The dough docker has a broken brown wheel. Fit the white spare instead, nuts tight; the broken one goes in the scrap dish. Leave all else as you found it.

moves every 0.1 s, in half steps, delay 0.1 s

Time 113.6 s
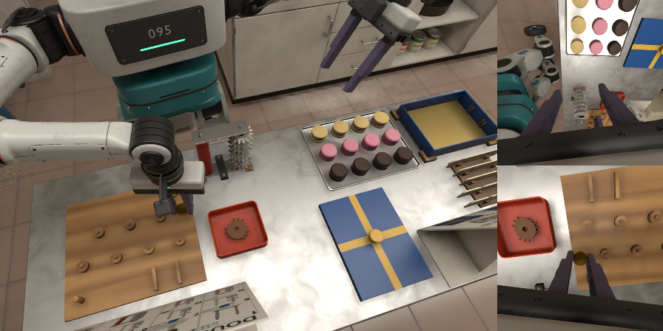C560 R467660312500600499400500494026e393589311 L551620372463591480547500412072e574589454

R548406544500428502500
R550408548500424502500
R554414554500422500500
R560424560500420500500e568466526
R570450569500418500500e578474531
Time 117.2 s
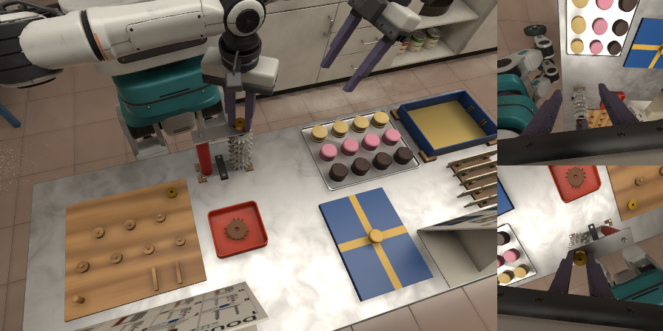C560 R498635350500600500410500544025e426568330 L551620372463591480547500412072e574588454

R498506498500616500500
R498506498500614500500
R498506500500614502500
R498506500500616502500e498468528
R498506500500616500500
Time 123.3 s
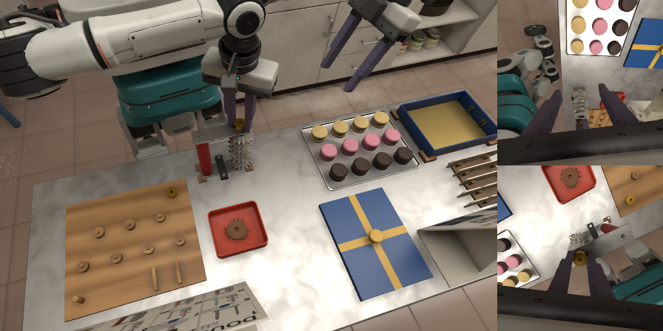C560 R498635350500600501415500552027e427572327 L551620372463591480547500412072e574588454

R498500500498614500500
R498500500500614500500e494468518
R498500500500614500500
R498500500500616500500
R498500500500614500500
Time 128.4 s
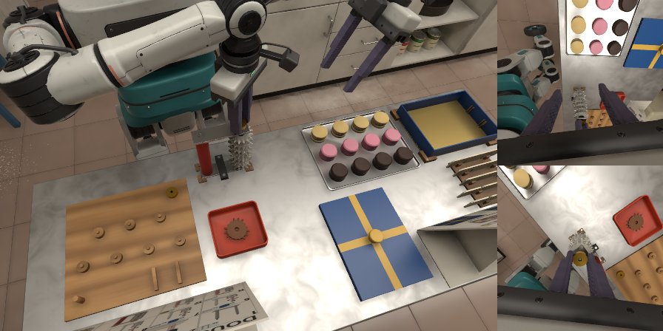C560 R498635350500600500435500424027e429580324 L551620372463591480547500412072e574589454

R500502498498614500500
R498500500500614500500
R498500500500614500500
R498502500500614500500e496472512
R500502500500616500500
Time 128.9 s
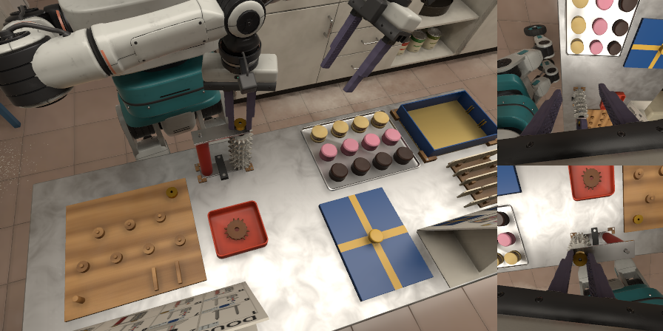C560 R498635350500600500402500522027e427574327 L551620372463591480547500412072e574589454

R500502500500616500500
R498502500500614500500
R498502500500614500500e496470516
R500502500500614500500
R500502500500614500500
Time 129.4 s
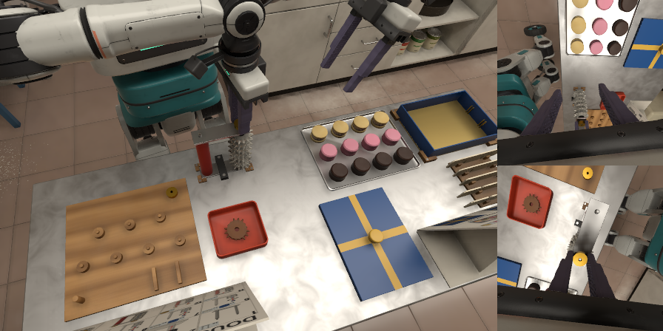C560 R498635350500600500475500597027e425566331 L551620372463591480547500412072e574588454

R500502500500614500500
R500502500500614500500e498468526
R500502500500616500500
R500502500500616500500
R500502500500614500500
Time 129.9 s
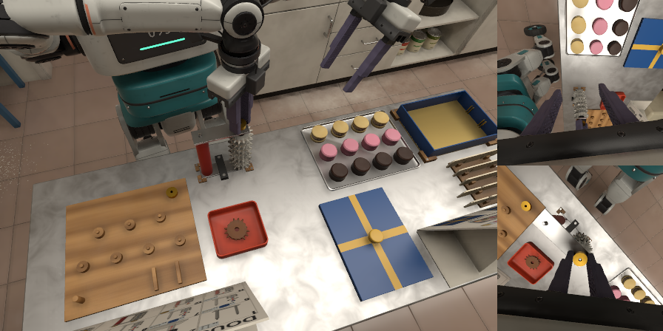C560 R498635350500600500574499567026e425558337 L551620372463591480547500412072e574589454

R500502500500614500500e502468536
R500502500500614500500
R500502500500614500500
R500502498500614500500
R500502498500614500500
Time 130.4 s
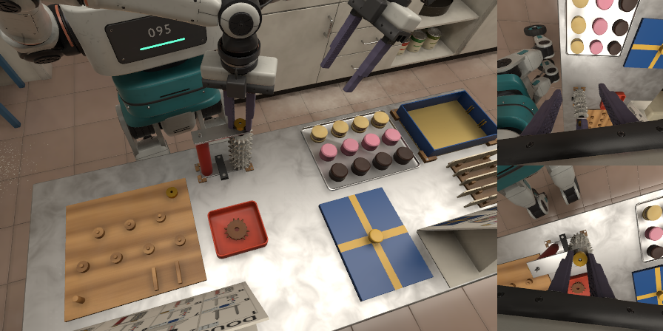C560 R498635350501600500594499465026e425550347 L551620372463591480547500412072e574588454

R500502498500606502514
R500502498500566502509
R500502500498522500500
hold
R500500500500500500500
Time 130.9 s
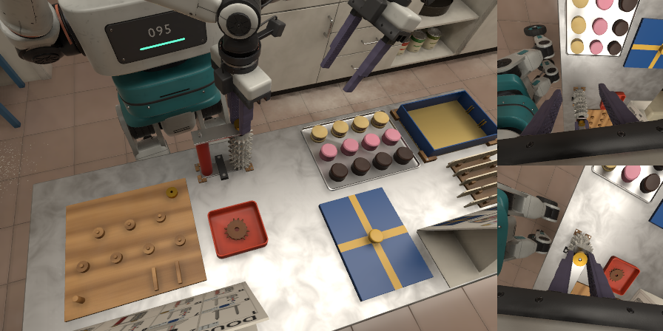C560 R498635350500600500555500417034e426547353 L551620372463591480547500412072e574589454

hold
R500498500500490500500e500498502
R500500500500450500500
R500500500500406500500
R500500498500386500500
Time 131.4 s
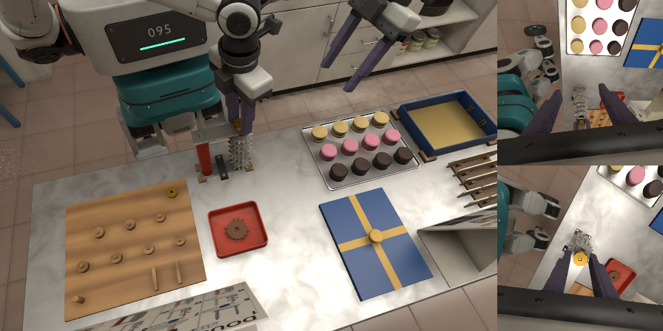C560 R498635350500600500575500434035e425549349 L551620372463591480547500412072e574588454

R500500498500384500500
R500500500500384500500
R500500502500384500500
R500502502500384500500e498526470
R500500500500386500500
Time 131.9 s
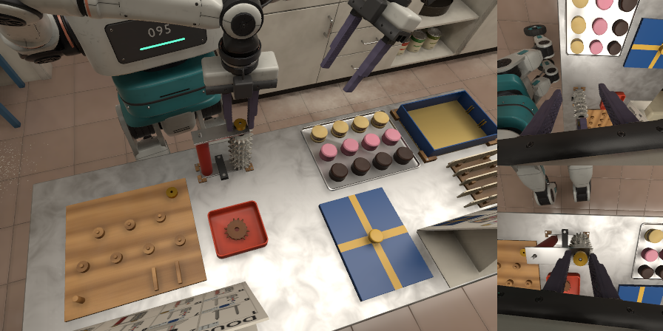C560 R498635350500600500593500538035e425557338 L551620372463591480547500412072e574588454

R500500500500384500500
R500500500500384500500
R500500500500384500500
R500500500500384500500
R500502500500384500500e502526482
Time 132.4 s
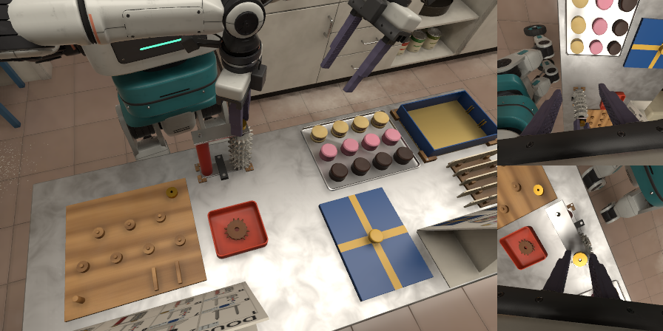C560 R498635350500600500508500600035e426566331 L551620372463591480547500412072e574588454

R500502500500384500500
R500500500500384500500
R500500500500384500500
R500500500500384502500
R500500500500384502500e506522492
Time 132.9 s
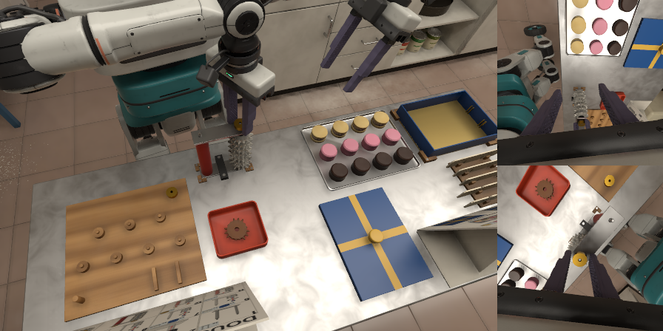C560 R498635349500600500414500552035e427574327 L551620372463591480547500412072e574588454

R500500500500384500500
R500500500500384500500
R500502500500384500500
R500502500500384500500
R500500500500384502500
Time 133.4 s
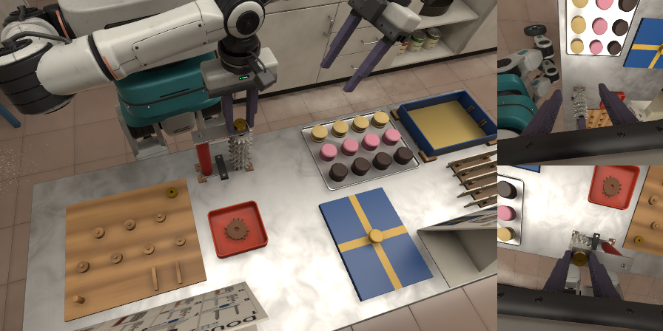C560 R498636349501600500416500446035e428581324 L551620372463591480547500412072e574588454

R500500500498384500500e506514498
R500500500498384500500
R500498500500392500483
R500500500500434500500
R500500500500478500500
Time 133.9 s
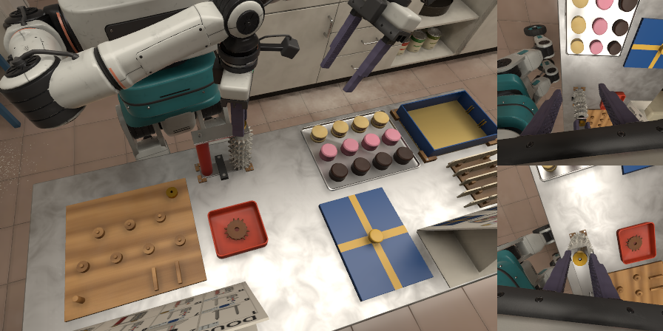C560 R498635349501600500503500400035e429585323 L551620372463591480547500412072e574589454

R500502500
hold
hold
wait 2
R500500500500550502500
R500502500500598502500
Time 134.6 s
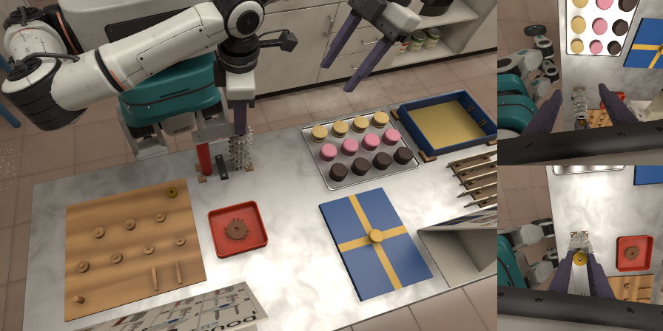C560 R498635350500600500491500400027e430584324 L551620372463591480547500412072e574589454

R500502500500614500500
R500502500500616500500e492478504
R500502500500616500500
R500502498500616500500
R500502498500616500500
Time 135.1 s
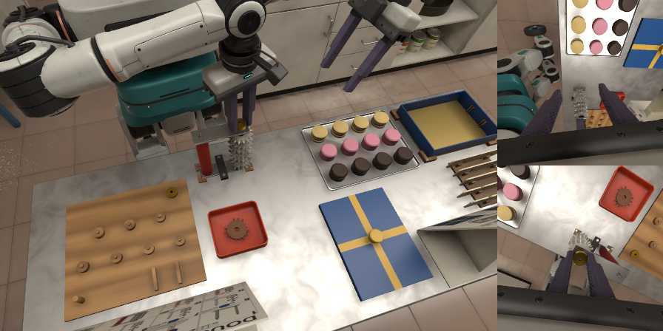C560 R498635350500600500407500462027e428579325 L551620372463591480547500412072e574588454

R500502498500616500500e492474508
R500502498500616500500
R500502498500616500500
R498502498500616500500
R498502500500616500500
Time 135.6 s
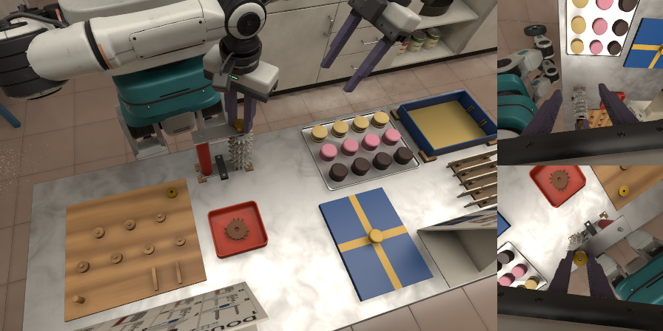C560 R498635350500600501425499566027e427572327 L551620372463591480547500412072e574588454

R498502500498616500500e492468518
R498502500500616500500
R498502500500616500500
R498502500500616500500
R498502500500616500500e498464526
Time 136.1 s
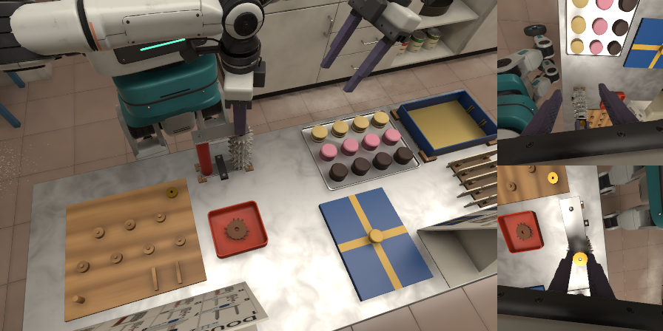C560 R499635349501600500525500597027e425564332 L551620372463591480547500412072e574589454

R498502500500616502500
R498502500500616502500
R498502500500616500500
R498502500500616500500
R498502500500616502500
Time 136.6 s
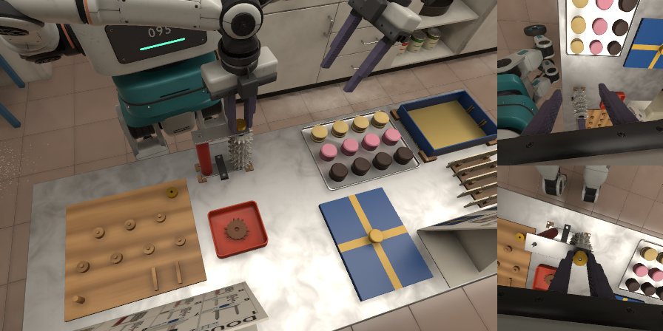C560 R498636349501600500598499521027e424555340 L551620372463591480547500412072e574588454

R498502500500616502500e506468544
R500502502500616502500
R500502502500616502500
R500502500500608502515
R500502500500566502508
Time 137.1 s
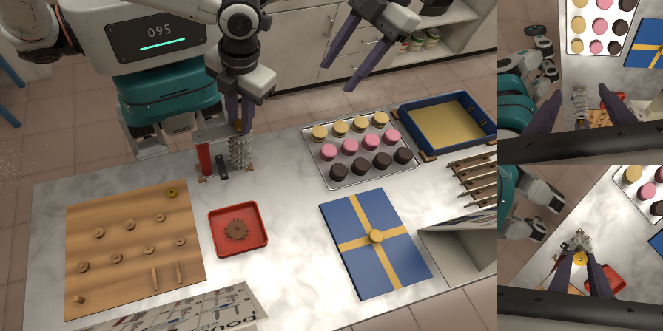C560 R498636349500600500564500423027e426548351 L551620372463591480547500412072e574588454

R500502500498522500500
hold
hold
hold
R500498500500492500500
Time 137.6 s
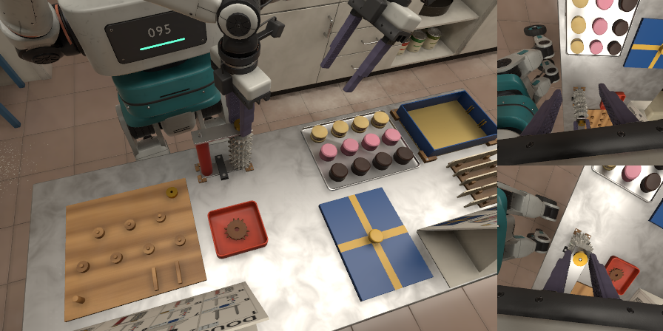C560 R498636349500600499556499417035e426547353 L551620372463591480547500412072e574588454

R500500500500450502500
R500500500500406502500
R502500500500388500500
R500500500500384500500
R500502500500384500500
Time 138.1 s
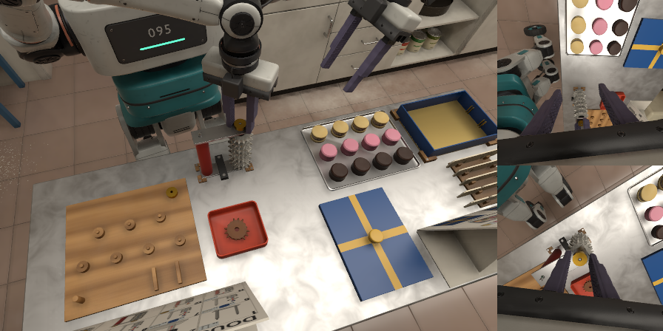C560 R498636350500600499599500484035e425553344 L551620372463591480547500412072e574589454

R500500500500384500500
R500500500500384500500e500528470
R500500500500384500500
R500500500500384500500
R500502500500384500500
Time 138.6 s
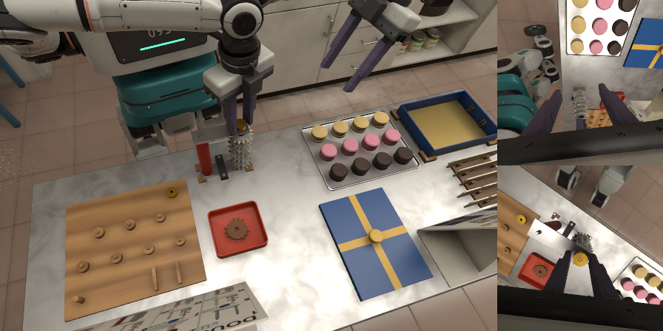C560 R498636349500600500559500581035e425561334 L551620372463591480547500412072e574589454

R502500500500386500500
R502500502500386500500e506526482
R500500500500384500500
R500500500500384500500
R500502500500384500500
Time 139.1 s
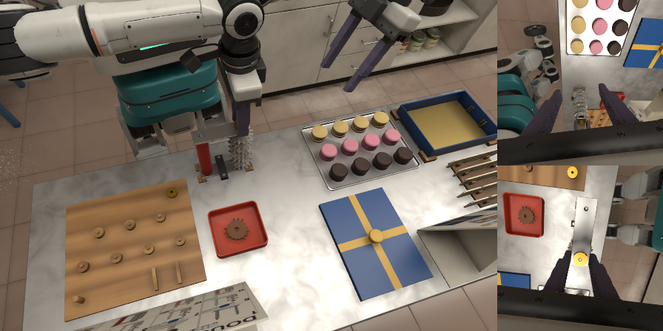C560 R498636349501600500454500589035e426570328 L551620372463591480547500412072e574588454

R500500502500384502500
R500500502500384502500e508522492
R500500500500384500500
R500500500500384500500
R500500500500384500500
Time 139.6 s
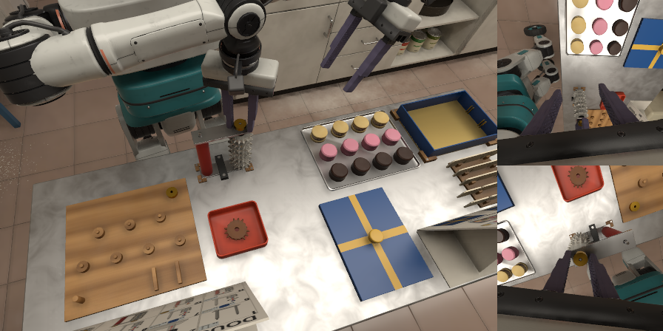C560 R498636350500600500400500499035e428577325 L551620372463591480547500412072e574588454

R500502500500384500500
R500502500500384500500
R500500500498384500500
R500500500498384500500e504512498
R500500502500384500500
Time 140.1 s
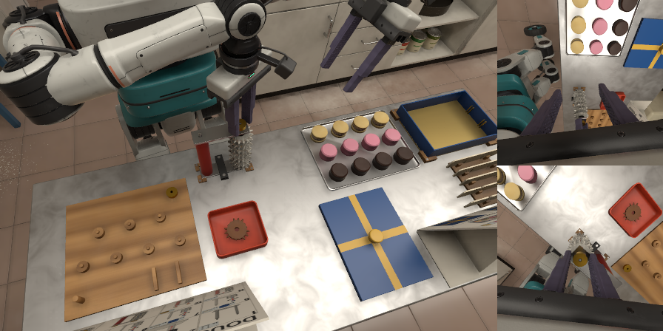C560 R498636350500600500456500410035e429583324 L551620372463591480547500412072e574588454

R500498500500392500465
R500500498500432500500
hold
hold
hold
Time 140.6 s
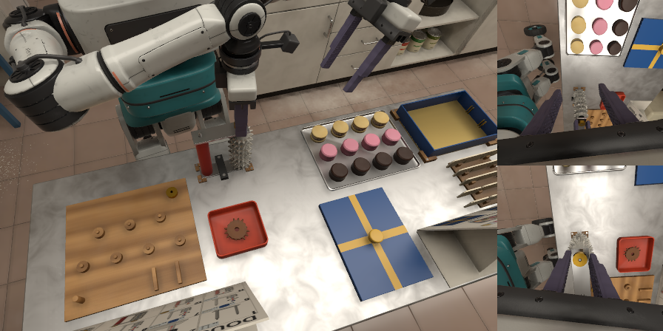C560 R498636350500600500507500400026e430585323 L551620372463591480547500412072e574588454

hold
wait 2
R500500500498548500500
R500500500498598502500
R500500500500614502500
R500500500500616500500
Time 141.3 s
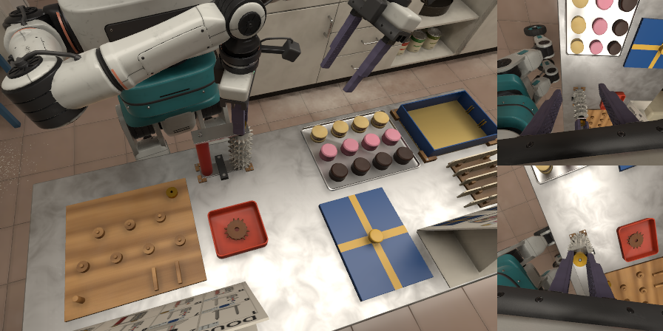C560 R498636349500600500461500408025e430583324 L551620372463591480547500412072e574588454

R500500502500616500500e494472508
R500500502500616500500
R500500502500616500500
R502500500500616500500
R502500500500616500500
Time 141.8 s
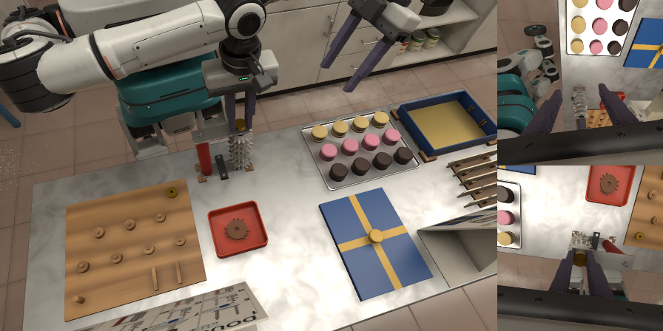C560 R498636350500600500400500494025e428576326 L551620372463591480547500412072e574589454

R502500502500616500500
R502500502500616500500
R502500502500616500500e494470514
R502500500500616500500
R500500500500616500500
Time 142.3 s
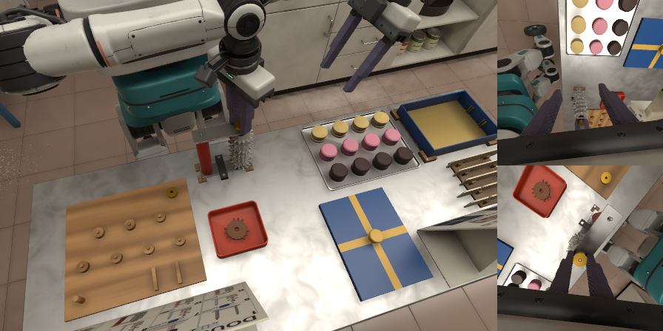C560 R498636350500600500450500586025e426569329 L551620372463591480547500412072e574588454

R502500500500616500500
R502500500500616500500e496468522
R502500500500618500500
R502500500500618500500
R500500500500618500500
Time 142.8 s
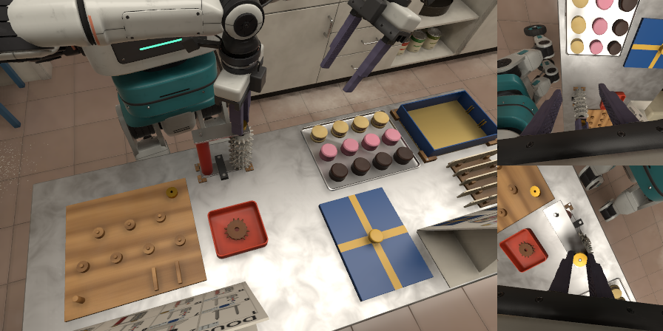C560 R499636350500600500554500584025e425561334 L551620372463591480547500412072e574588454

R500500500500620500500e498464534
R500500500500622500500
R500500500500620500500
R500500500500618500500
R500498500500618502500
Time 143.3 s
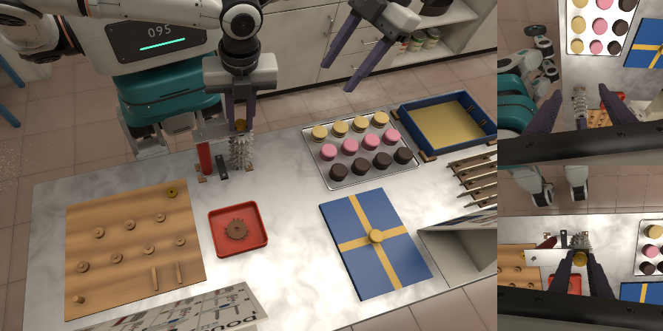C560 R499636350501600500599499489027e425553344 L551620372463591480547500412072e574588454

R500498498500620502500
R500498498500610500500
R500500500500568500500
R500500500500526500500
hold
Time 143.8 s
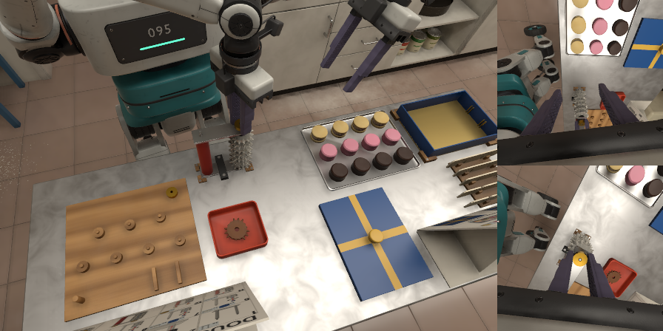C560 R499636350500600500558500419026e426548351 L551620372463591480547500412072e574588454

hold
R500500500500530500500
R500500500500552500500
R500500500500540500500
hold
